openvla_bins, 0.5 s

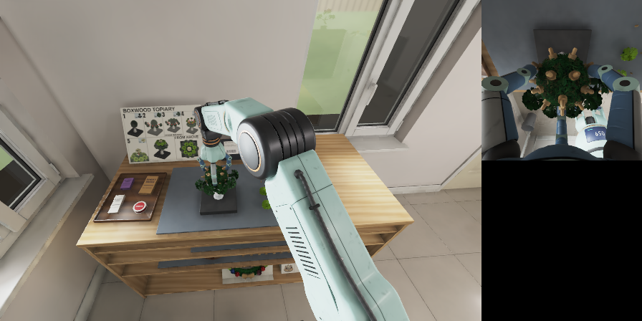R -102 48 784, 0 74 67, 90 29 -32, 90, tips 0 -52 147, 46 27 147, -47 26 147. Base. Head -20 42. Camera 1525, 0 -74 -67

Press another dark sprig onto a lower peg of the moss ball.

128 129 128 129 129 129 125 128 136 128 123 124 128 129 128 128 128 128 128 128 128
